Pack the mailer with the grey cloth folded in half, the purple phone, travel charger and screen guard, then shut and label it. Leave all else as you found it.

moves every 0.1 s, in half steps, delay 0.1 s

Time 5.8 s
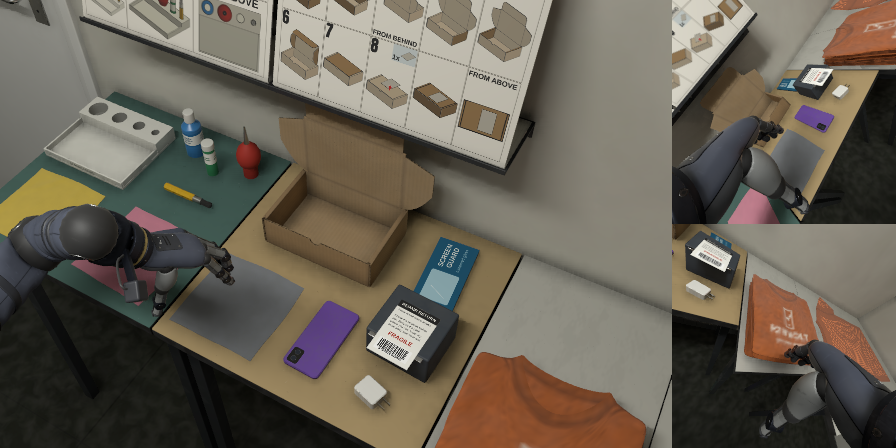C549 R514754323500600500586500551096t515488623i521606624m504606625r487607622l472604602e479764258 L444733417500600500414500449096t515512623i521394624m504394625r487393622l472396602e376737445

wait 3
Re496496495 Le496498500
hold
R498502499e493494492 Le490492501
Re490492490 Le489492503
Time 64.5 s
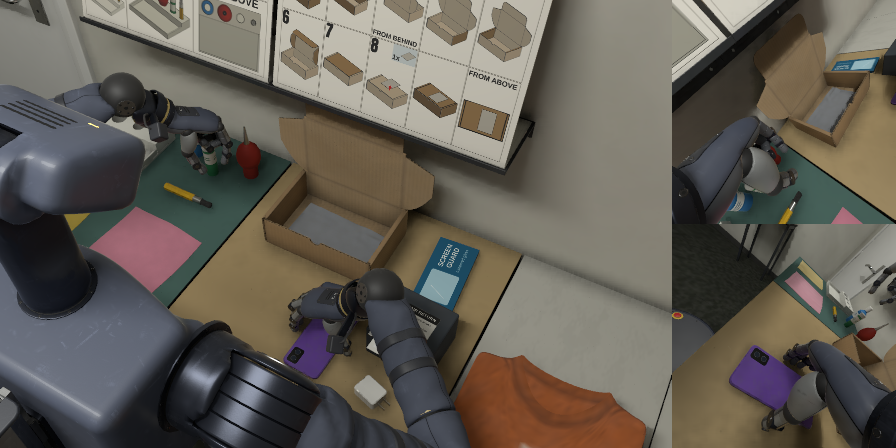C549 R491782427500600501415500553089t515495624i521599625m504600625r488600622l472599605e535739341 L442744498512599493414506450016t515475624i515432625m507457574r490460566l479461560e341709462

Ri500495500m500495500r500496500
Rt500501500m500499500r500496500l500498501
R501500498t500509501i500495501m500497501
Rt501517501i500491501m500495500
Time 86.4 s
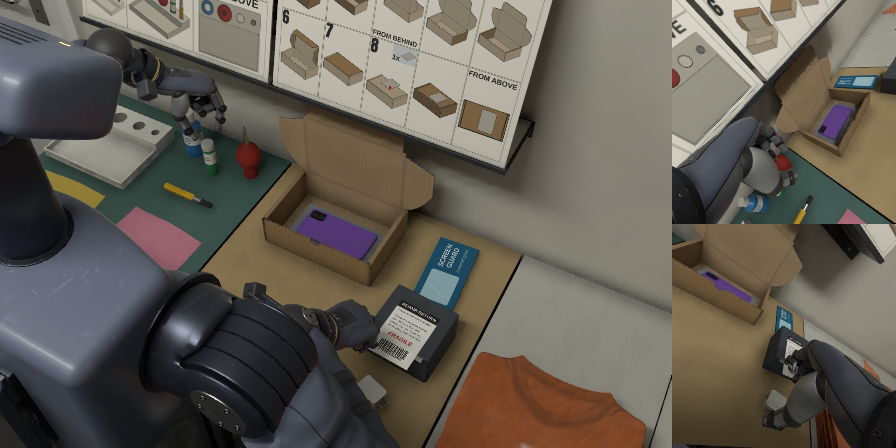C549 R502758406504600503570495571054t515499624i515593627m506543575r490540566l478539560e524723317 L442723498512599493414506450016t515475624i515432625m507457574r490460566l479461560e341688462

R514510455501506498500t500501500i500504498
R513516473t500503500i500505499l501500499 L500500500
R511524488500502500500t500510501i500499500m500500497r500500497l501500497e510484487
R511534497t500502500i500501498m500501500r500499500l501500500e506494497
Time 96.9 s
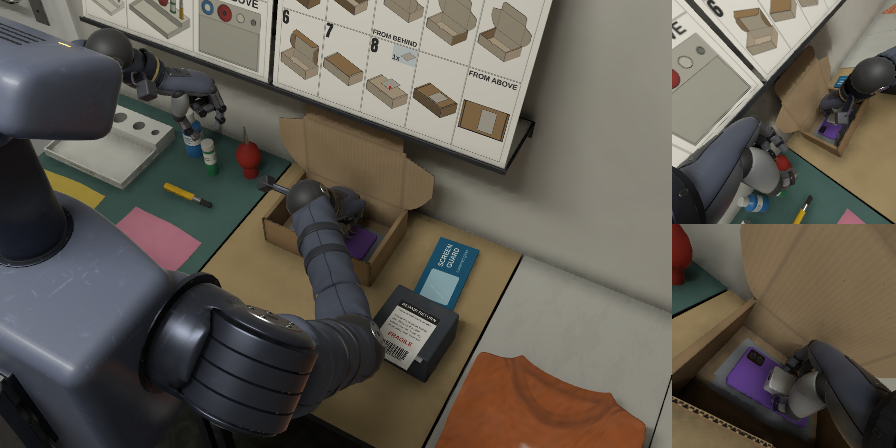C549 R498778486502600502550497587021t514523624i515573625m506545563r490543556l478542551e503723385 L442723498512599493414506450016t515475624i515432625m507457574r490460566l479461560e341688462

Rt500496500i500502500
Ri500500499
Rt500498500i500499500
hold
R500498500t501494500i500505500m500499504r500498503l501498502
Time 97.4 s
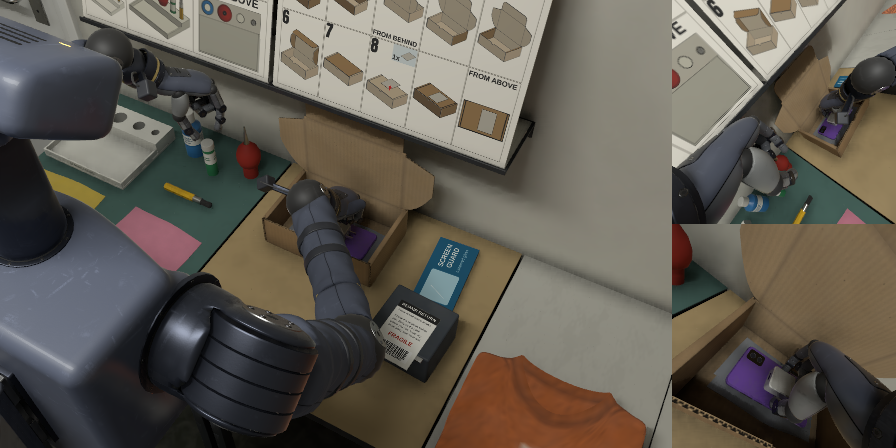C549 R498778486502600502550497587026t514519624i515575625m506545563r490543556l478542551e503723385 L442723498512599493414506450016t515475624i515432625m507457574r490460566l479461560e341688462

R500494500t501494500m500498507r500497504l501498503
R500488500t501494500i500506500m500498507r500498506l500498506
R499480497497498501500m500500506
R499466497m500501504r500499503
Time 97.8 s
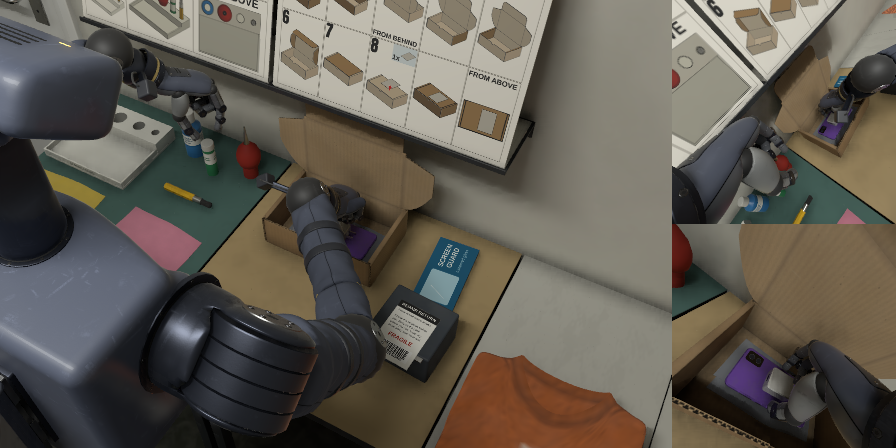C549 R498776486502600502550497587034t515512624i515581625m506543570r490540562l478539556e504723385 L442723498512599493414506450016t515475624i515432625m507457574r490460566l479461560e341688462

R500450496499498502500m500501503r500500502l501500502
R502442489496494502500t500497500i500503500r500500502
R505448484496488502500r500500502l501500502
R513456477499482502500t500494500i500507500r500500502
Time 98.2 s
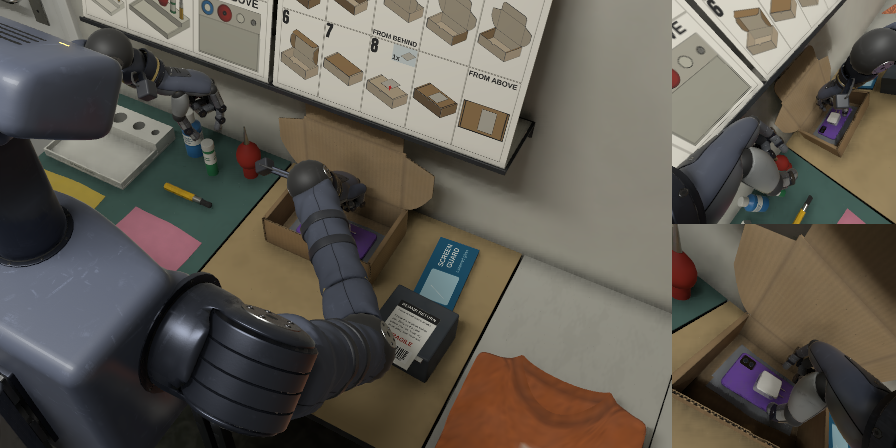C549 R498765484500600500546500589038t515510624i515583625m506544574r490540565l479539559e507722384 L442723498512599493414506450016t515475624i515432625m507457574r490460566l479461560e341688462

R532464465500476500500t500492500i500508500
R545474454500472500500t500494500i500505500
R550486453499470502500t500491500i500508500
R550492457499470502500t500494500i500505500e562484453
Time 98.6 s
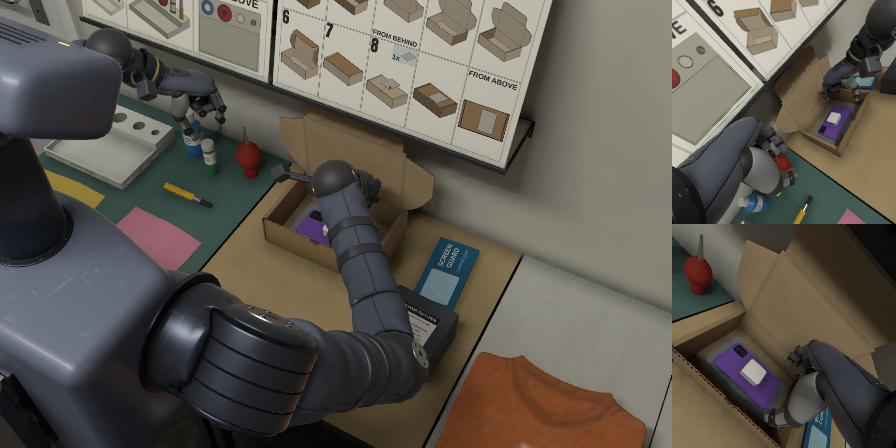C549 R505758476500600500529500596050t515502624i515591625m506544574r490540566l479539560e517721376 L442723498512599493414507450016t515475624i515432625m507457574r490460566l479461560e341688462

R548496461499470502500t500492500i500508500
R545500461500470500500
R546502464500470500500t500494499i500506499
R541500468499474502500t500494499i500505499
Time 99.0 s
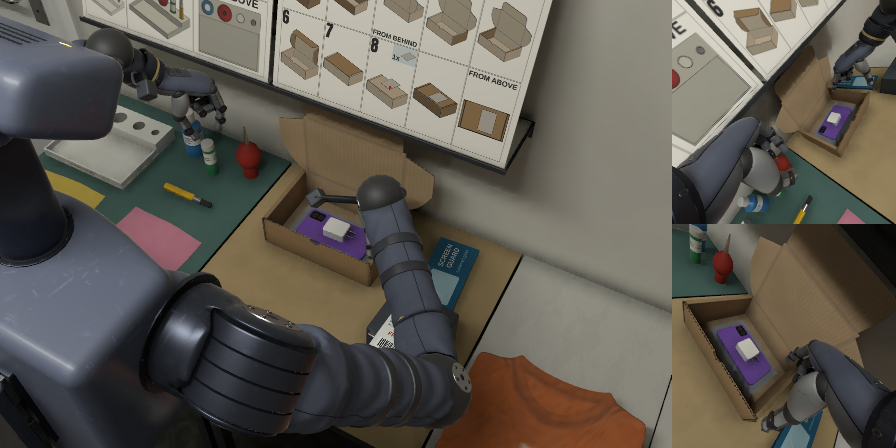C549 R516758467500600500505500600064t515493624i515601625m506544574r490540566l479539560e530718366 L442723498512599493414506450016t515475624i515432625m507457574r490460566l479461560e341688462

R536500474499480502500
R523500483500486500500
R510500494
hold
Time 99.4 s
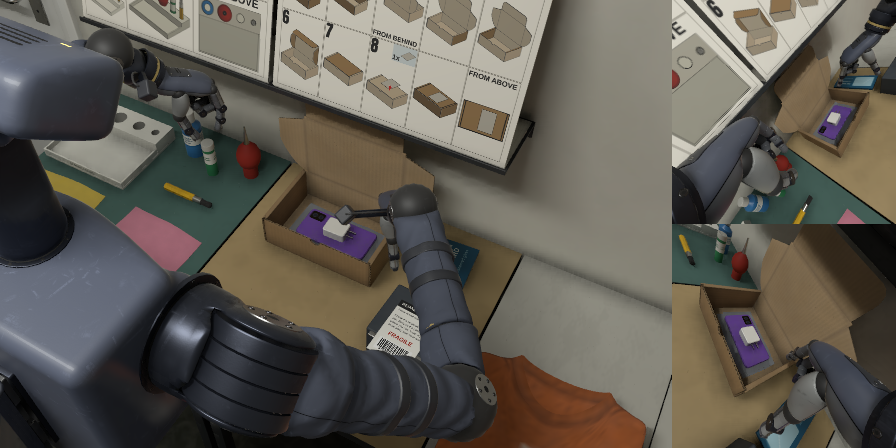C549 R522758462500600500492500600071t515488623i515604624m506544574r490540566l479539560e536714360 L442723498512599493414506450016t515475624i515432625m507457574r490460566l479461560e341688462

hold
hold
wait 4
Ri501502499m500500502
Ri503502499m499503518r500499509l500499503
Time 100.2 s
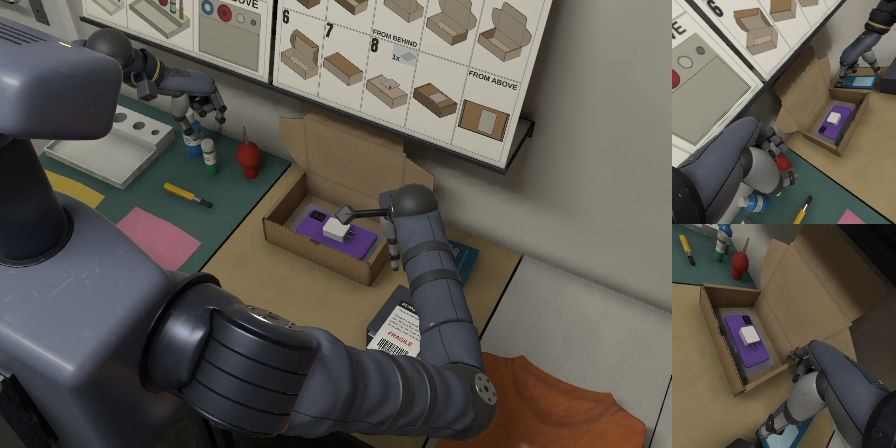C549 R522758463500600500492500600071t515488623i515604624m506544574r490540566l479539560e536714360 L442723498512599493414506450016t515475624i515432625m507457574r490460566l479461560e341688462

Ri504502499m498516538r499507535l501498519
Ri505503499m498548545r496539553l498517543
Ri503504499m499558530r498563542l493553542
Rr499550518l491562520
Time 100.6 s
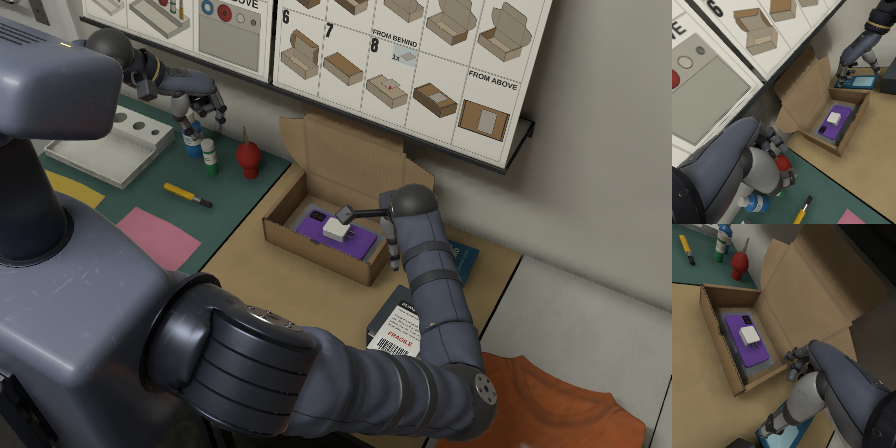C549 R522758463500600500492500600086t515488623i520601626m504575622r488562616l478546596e536714360 L442723498512599493414506450016t515475624i515432625m507457574r490460566l479461560e341688462

Rm500519500r500530500l496540499
Rr500512498l500515495
Rl501507497
Rm500501500l500505497
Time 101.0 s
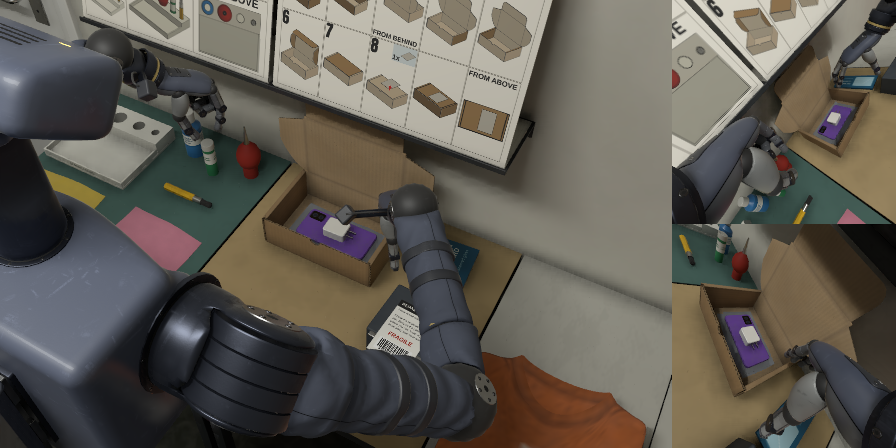C549 R522758463500600500492500600096t515488623i521606624m504606625r487605622l472600605e536714360 L442723498512599493414506450016t515475624i515432625m507457574r490460566l479461560e341688462

Rl500503498
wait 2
L500504500
R500498500e506504501 L500510500e500510500
Re508510502 L500516500e500516500
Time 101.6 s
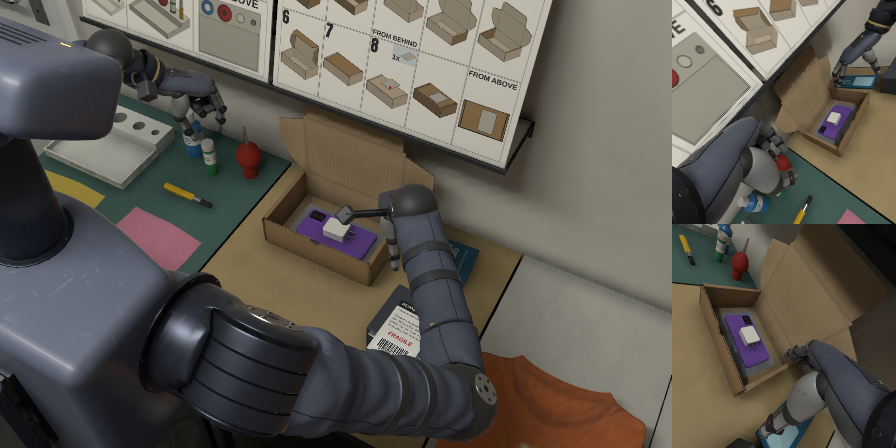C549 R522758463500600500492500600096t515488623i521606624m504606625r487606622l473601604e536714360 L442723498512599493414506450016t515475624i515432625m507457574r490460566l479461560e341688462

Re505516503 L500520500e500522500
Re505518503 L500524500e500526500
R501498498e507520504 L501528498e500530500
Re509524505 L500532500e500534500
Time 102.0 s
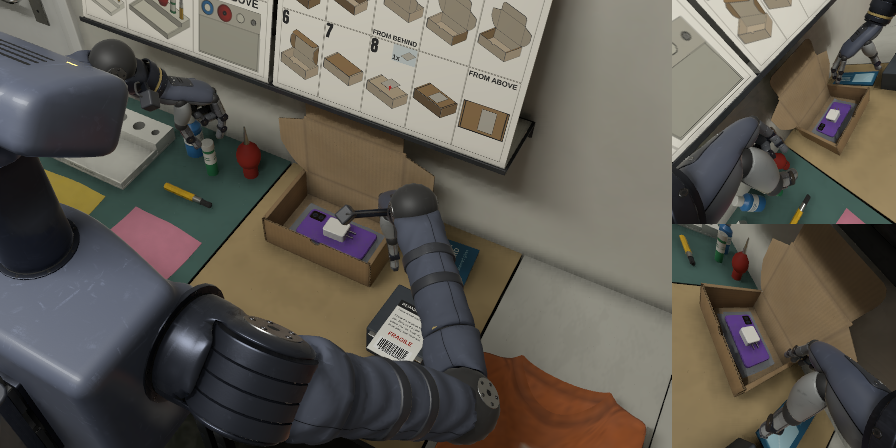C549 R522758463500600500492500600096t515488623i521606624m504606625r487606622l473601604e538717360 L442729498512599493414506450016t515475624i515432625m507457574r490460566l479461560e341693462

R500498500e509526508 L500536500e500538500
Re509526508 L500540500e500540500
Re509526508 L500540500e500540500
Re508528509 L500540500e500540500
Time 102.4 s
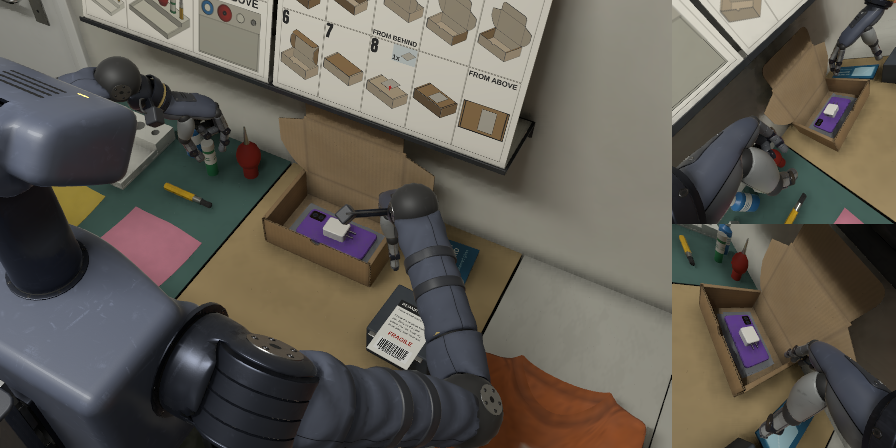C549 R522758463500600500492500600096t515488623i521606624m504606625r487606622l473601604e540723361 L442737498512599493414506450016t515475624i515432625m507457574r490460566l479461560e341701462

Re508528509 L500540500e500540500
Re508526509 L500538500e500540500
R500500500e508526509 L500536500e500538500
Rl499503498e507522508 L501534498e500534500
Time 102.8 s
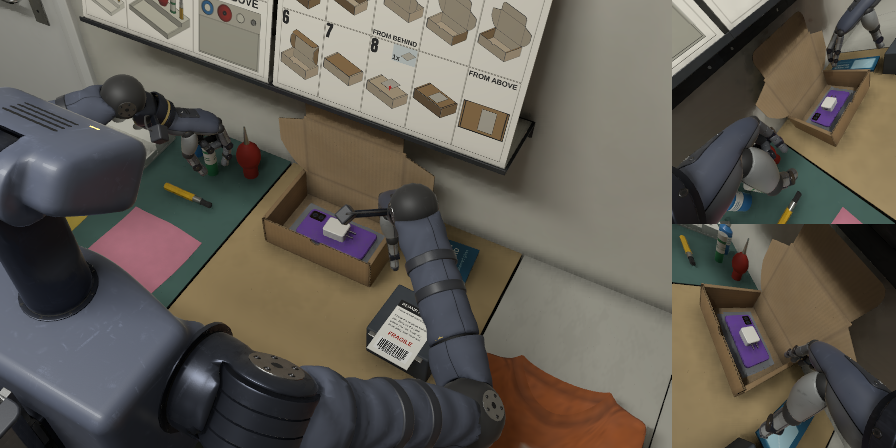C549 R522758463500600500492500600096t515488623i521606624m504606625r487606622l473601604e541729363 L442746498512599493414506450016t515475624i515432625m507457574r490460566l479461560e341710462

Re505520507 L498530499e500530500
R500500500e505516507 L498524499e500526500
Re503514506 L500520500e500520500
L500514500e500514500
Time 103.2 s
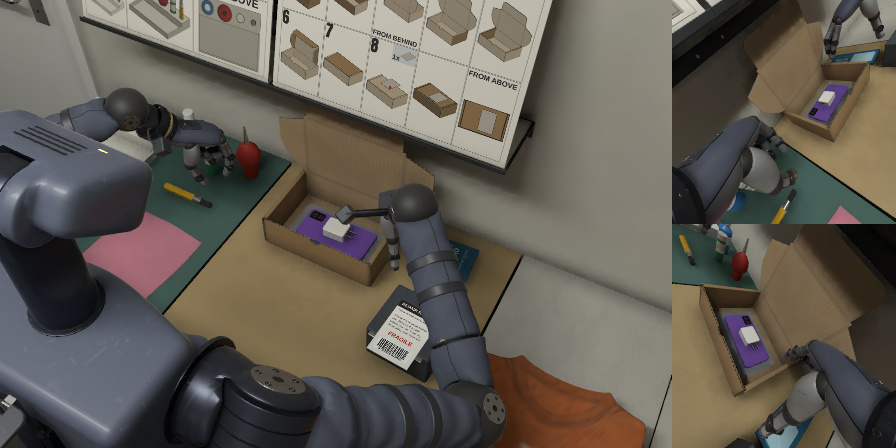C549 R522758463500600500492500600096t515488623i521606624m504606625r487606622l473601604e543733365 L442752498512599493414506450016t515475624i515432625m507457574r490460566l479461560e341717462

R500502500 L500510500e498508499
Le500504500
L500500500
hold
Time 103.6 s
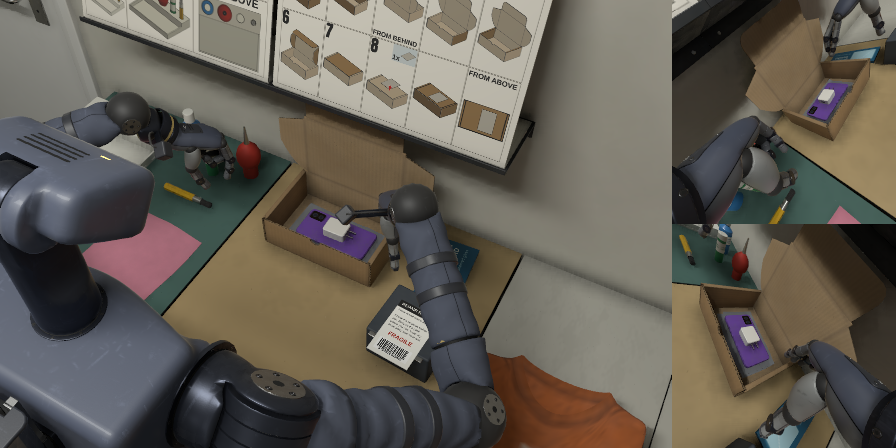C549 R522758463500600500492500600096t515488623i521606624m504606625r487606622l473601604e543735365 L442754498512599493414506450016t515475624i515432625m507457574r490460566l479461560e341719462

hold
R515500495500494500500t500501500i500499500m500499500r500499500l499503499
R534502489500486500500t500502501i500498501m500498500r500498500l499502499
R551504483500478500500
R560508479500472500500t500503501i500498501m500497500r500498500l500499501
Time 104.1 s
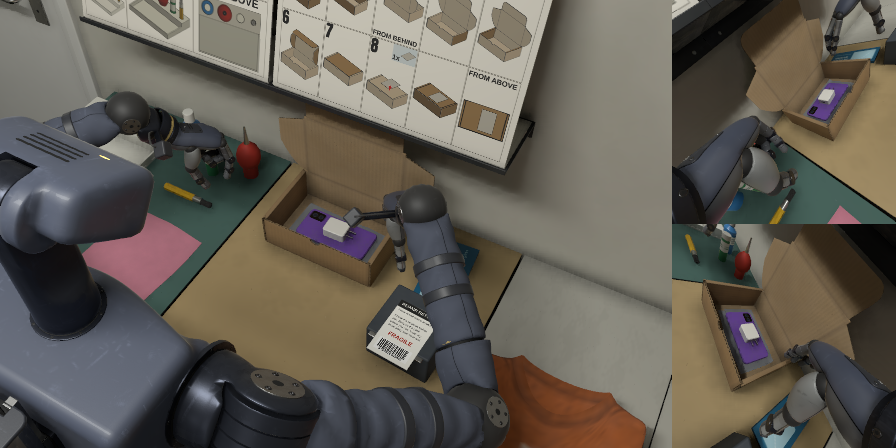C549 R526758461500600500487500599096t515489623i521604625m504605625r487605622l472603603e544734363 L442754498512599493414507450016t515475624i515432625m507457574r490460566l479461560e341719462

R559510481500470500500
R551510488500470500500t500503501m500499500r500498500
R541512493500470500500i500498500m500499500l500499500
R530514496500470500500t500501500i500499500
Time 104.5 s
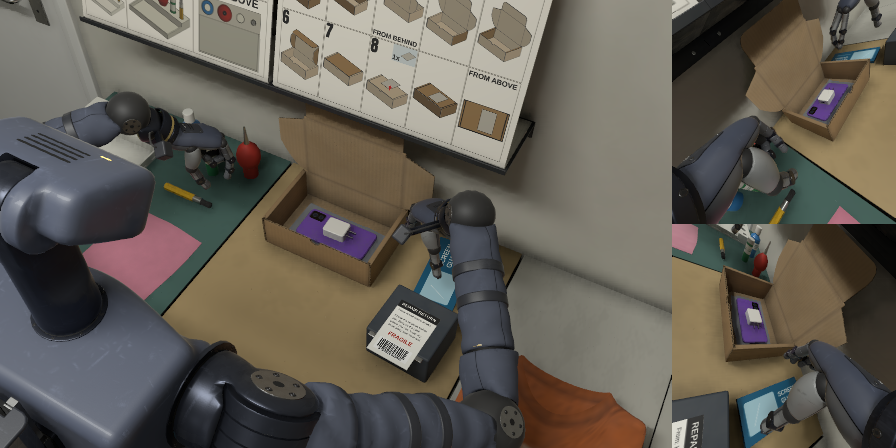C549 R538760458500600500465500594096t515492624i521603625m504603625r487603622l472601604e548731360 L442754498512599493414506450016t515475624i515432625m507457574r490460566l479461560e341719462

R523516500500470500500m500499500
R521520500500470500500
R518522501500470500500
R516522505500470500500
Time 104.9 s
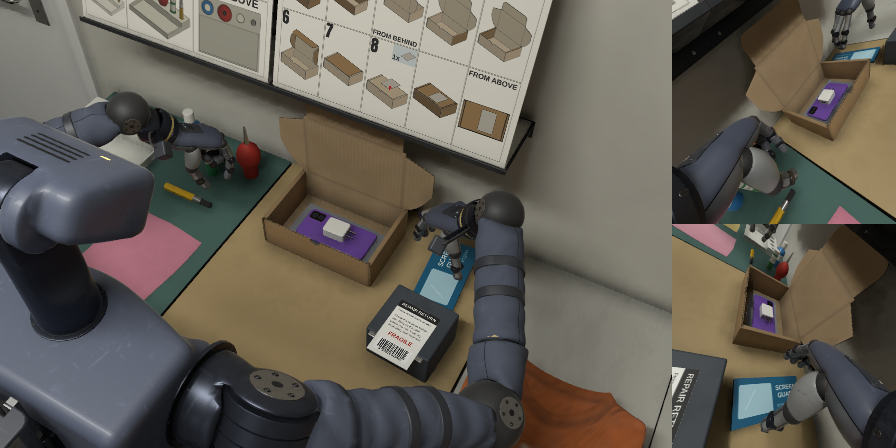C549 R544764457500600500444500583094t515493624i521601625m504602625r487602622l473597606e548729363 L442754498512599493414506450016t515475624i515432625m507457574r490460566l479461560e341719462

R515524506500472500500
R510526506500472500500
R508526507500470500500
R508528509500470500500
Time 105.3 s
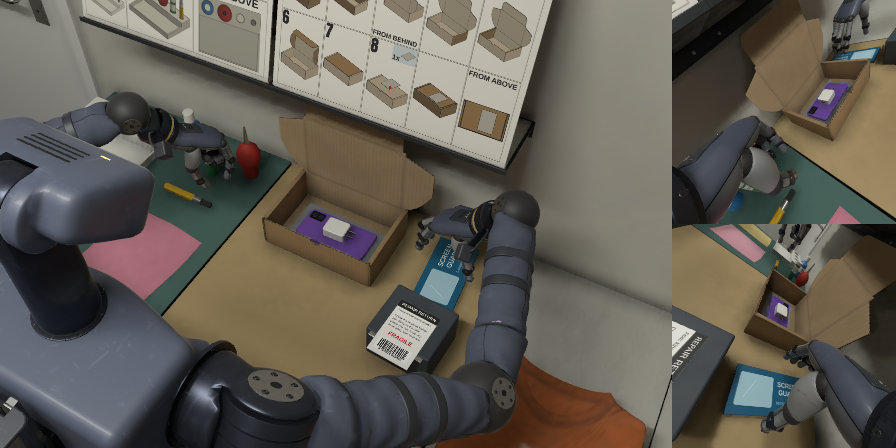C549 R547769459500600500427500568094t515493624i521601625m504602625r487602622l473597606e546728370 L442754498512599493414506450016t515475624i515432625m507457574r490460566l479461560e341719462

R507528511501472498500
R506530510501472498500
R503524506498478499500
R501516505498484499500
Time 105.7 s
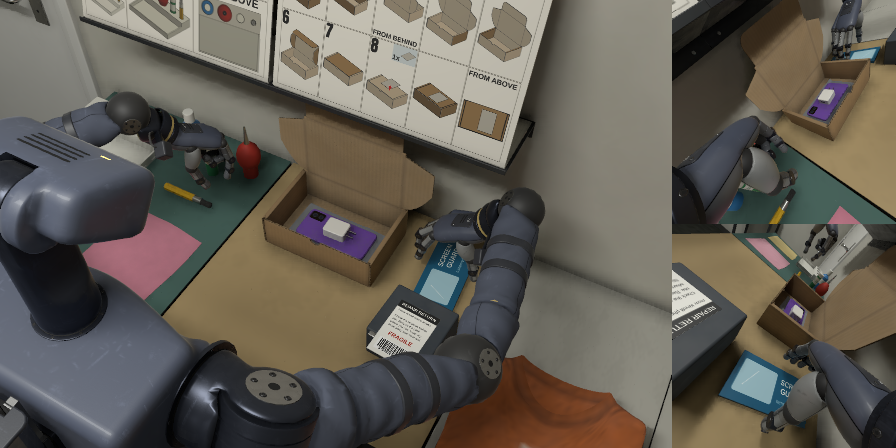C549 R549776461500600500413500550094t515493624i521601625m504602625r487602622l473597606e542726380 L442754498512599493414506450016t515475624i515432625m507457574r490460566l479461560e341719462

hold
R500502500500498500500
hold
hold
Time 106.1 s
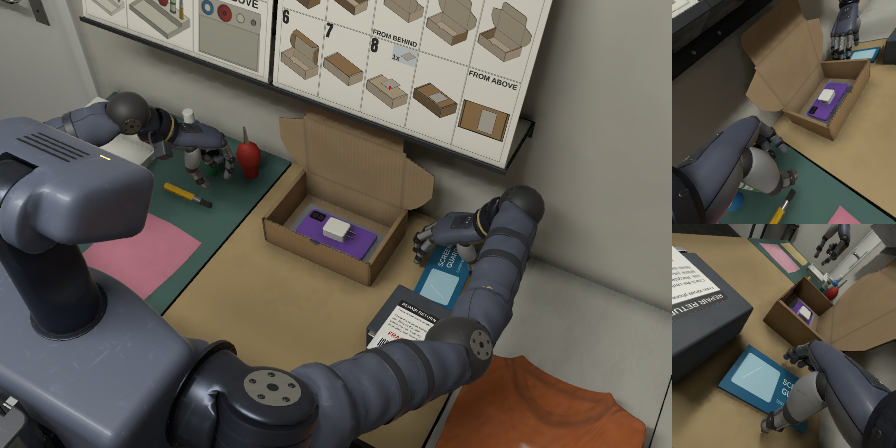C549 R549778461500600499410500544094t515493624i521601625m504602625r487602622l473597606e540724384 L442754498512599493414506450016t515475624i515432625m507457574r490460566l479461560e341719462

R500500500
R500504500
R501508498
R501508498
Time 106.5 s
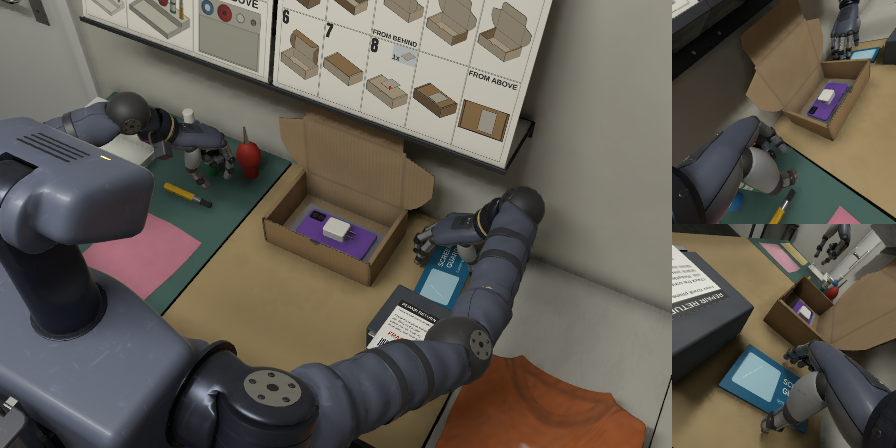C549 R549778461500600499410500544094t515493624i521601625m504602625r487602622l473597606e540724384 L442754498512599493414506450016t515475624i515432625m507457574r490460566l479461560e341719462

R500508500
R500508500
R498508499
R497508501501500498500
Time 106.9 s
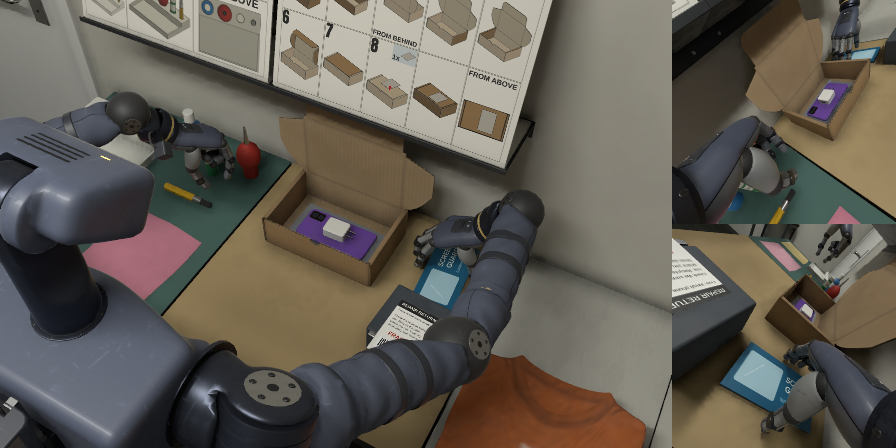C549 R549780461500600499410500544094t515493624i521601625m504602625r487602622l473597606e539724385 L442754498512599493414506450016t515475624i515432625m507457574r490460566l479461560e341719462

R499506502
R500506500
R498508499502500501500
R498508499
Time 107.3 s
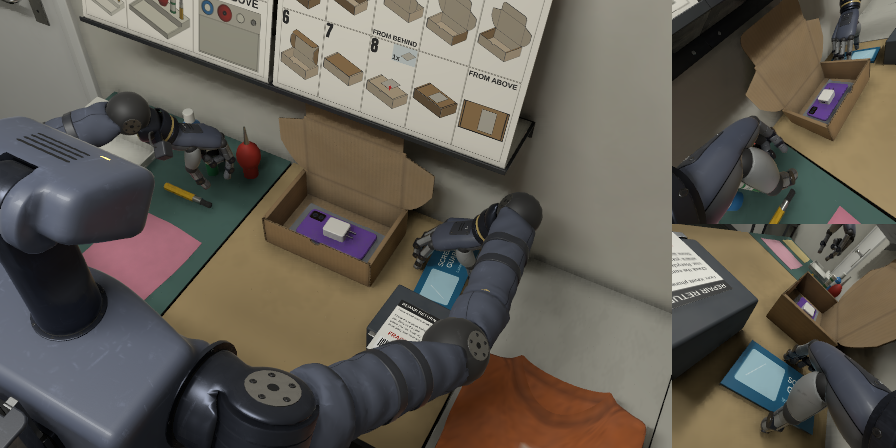C549 R549782461500600500410500544094t515493624i521601625m504602625r487602622l473597606e539725384 L442754498512599493414506450016t515475624i515432625m507457574r490460566l479461560e341719462

R500500500
hold
hold
hold
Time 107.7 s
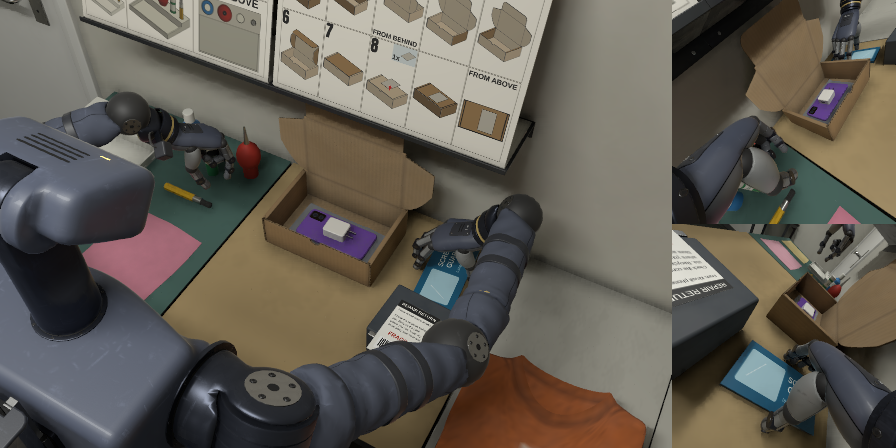C549 R549782461500600501410500544094t515493624i521601625m504601625r487602622l473597606e539725384 L442754498512599493414506450016t515475624i515432625m507457574r490460566l479461560e341719462

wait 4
R501502498t500501500i500499500m500499500l499501500
Rt500503501r500496500
Rt500509502i500496501m500497501
Rt500515502i500493502m500495501
R500502500t501518502i500491502m500494501
